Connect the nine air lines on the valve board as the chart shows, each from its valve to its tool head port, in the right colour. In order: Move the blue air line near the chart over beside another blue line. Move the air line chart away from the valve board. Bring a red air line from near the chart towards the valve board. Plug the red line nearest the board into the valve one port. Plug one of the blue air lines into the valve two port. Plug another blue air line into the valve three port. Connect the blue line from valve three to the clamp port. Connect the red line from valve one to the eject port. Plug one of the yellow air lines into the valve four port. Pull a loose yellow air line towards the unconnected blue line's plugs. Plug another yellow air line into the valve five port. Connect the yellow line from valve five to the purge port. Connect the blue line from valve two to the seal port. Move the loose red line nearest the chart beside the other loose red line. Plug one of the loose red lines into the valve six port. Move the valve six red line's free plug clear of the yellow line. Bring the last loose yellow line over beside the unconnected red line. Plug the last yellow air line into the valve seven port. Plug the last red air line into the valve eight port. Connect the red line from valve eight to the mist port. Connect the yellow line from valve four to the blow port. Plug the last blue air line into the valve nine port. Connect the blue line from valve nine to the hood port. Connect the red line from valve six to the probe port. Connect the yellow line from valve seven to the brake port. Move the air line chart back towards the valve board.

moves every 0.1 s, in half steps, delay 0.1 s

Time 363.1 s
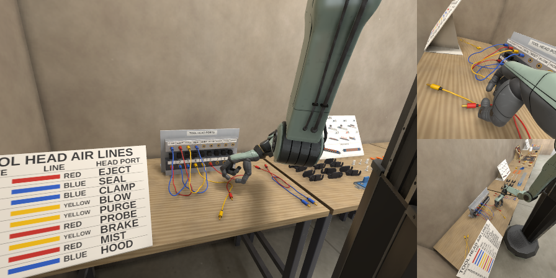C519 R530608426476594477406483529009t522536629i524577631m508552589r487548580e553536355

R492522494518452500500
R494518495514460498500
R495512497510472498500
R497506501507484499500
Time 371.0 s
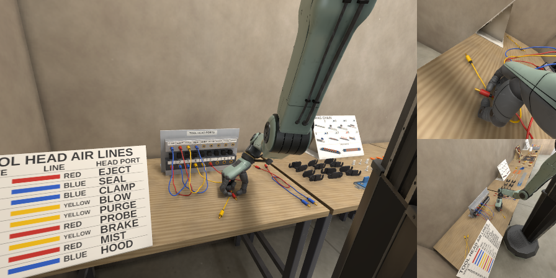C519 R533622422504599484403500475009t522536629i524576630m508552589r487548580e551533365

R500492500
R500482500
R500470500i500499500
R499466497
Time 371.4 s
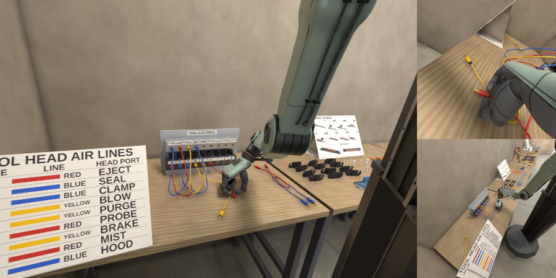C519 R533620422504599485403500475009t522536629i523577631m508552590r487548580e551533364

R500464500
R500474500
R500488500
hold
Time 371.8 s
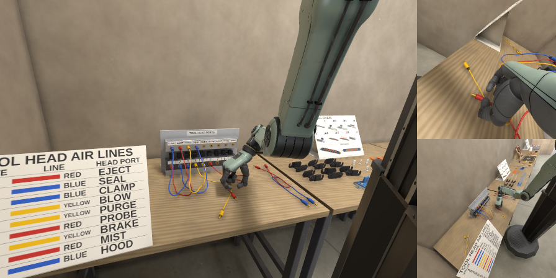C519 R533613422504599485403500475009t522536629i523576631m508552590r487548580e550534361

hold
hold
R498508499498498508500
R497514496496496513500
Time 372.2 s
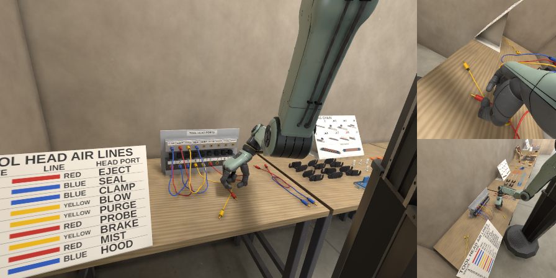C519 R533613422504599484403500475009t522536629i523576631m508552590r487548580e550534361

R497516496497496516500
R498516499497494516500
R498518499496494513500
R498518499497498512500
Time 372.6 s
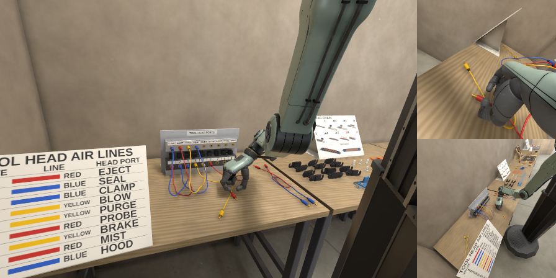C519 R532616421493598481405488471009t522537629i523576631m508552590r487548580e552532366

R498524499
R500526500502498501500
R503518499502496496500
R505510503503494493500
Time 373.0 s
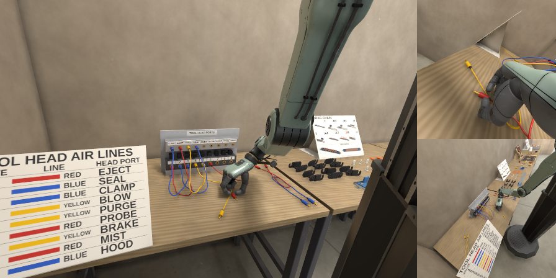C519 R532621421488597480406483470009t522536629i523576631m508552590r487548580e554530372

R507506503505490489500
R507504503505490489500
R510502503503490488500t499498501
R510504503504488487500i500499499
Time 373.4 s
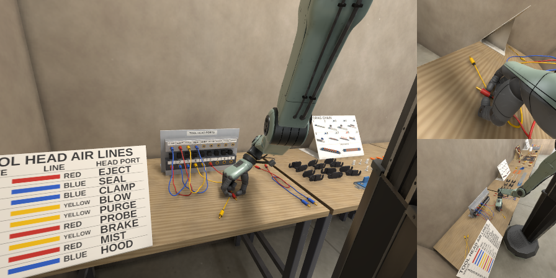C519 R533623422496598482407490464008t522538629i523577631m508552590r487548580e552530372

R510506503505490489500t500499500
R510506503504492491500i500498500
hold
R504504500500498496500i500497501
